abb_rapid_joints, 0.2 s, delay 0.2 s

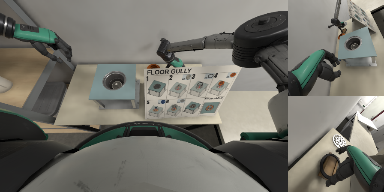R joints 87 17 -123 67 -106 85 -37, 532 -203 43, 0 0 -100, 6 -100 0, 96, tips 15 -12 123, 24 106 124, 6 106 125, -10 40 66, -21 39 60. L joints 13 51 16 110 86 -99 -41, 401 342 274, 0 0 -100, -49 87 0, 18, tips 15 -30 125, 24 -63 125, 7 -63 126, -10 -40 66, -22 -39 59. Torso joints 338. Base. Head 0 62. Camera 82 0 573, 43 0 -90, 0 -100 0
T_ROB_R: MoveAbsJ [86.6,17.4,-122.6,66.7,-106.3,85.0,-36.5], vmax, fine, tool0;
T_ROB_R: g_MoveTo 96.0;
T_ROB_R: Set_thumb [15.0,-12.0,123.1];
T_ROB_R: Set_index [24.1,105.8,124.3];
T_ROB_R: Set_middle [6.2,106.2,125.3];
T_ROB_R: Set_ring [-9.9,40.3,66.0];
T_ROB_R: Set_little [-21.5,39.0,59.6];
T_ROB_L: MoveAbsJ [13.5,50.9,15.6,110.4,85.8,-99.5,-41.0], vmax, fine, tool0;
T_ROB_L: g_MoveTo 18.3;
T_ROB_L: Set_thumb [14.6,-29.9,124.6];
T_ROB_L: Set_index [24.1,-63.2,125.2];
T_ROB_L: Set_middle [6.6,-63.1,125.6];
T_ROB_L: Set_ring [-9.9,-40.2,65.7];
T_ROB_L: Set_little [-21.7,-38.7,59.5];
Set_torso [337.6];
Set_base [0.0,0.0,0.0];
Set_head [0.0,61.9];

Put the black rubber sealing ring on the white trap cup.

T_ROB_R: MoveAbsJ [85.8,16.9,-122.7,65.9,-106.5,84.6,-36.4], vmax, fine, tool0;
T_ROB_R: Set_thumb [15.0,-11.5,123.5];
T_ROB_R: Set_index [24.0,106.0,124.6];
T_ROB_R: Set_middle [6.1,106.4,125.2];
T_ROB_R: Set_ring [-9.9,40.5,65.9];
T_ROB_R: Set_little [-21.1,39.2,59.5];
T_ROB_L: g_MoveTo 18.1;
T_ROB_L: Set_thumb [14.6,-30.0,124.6];
T_ROB_L: Set_index [24.1,-64.0,125.1];
T_ROB_L: Set_ring [-9.9,-40.3,65.8];
T_ROB_L: Set_little [-21.4,-38.6,59.4];
Set_base [0.2,0.0,0.0];
Set_head [0.0,61.8];
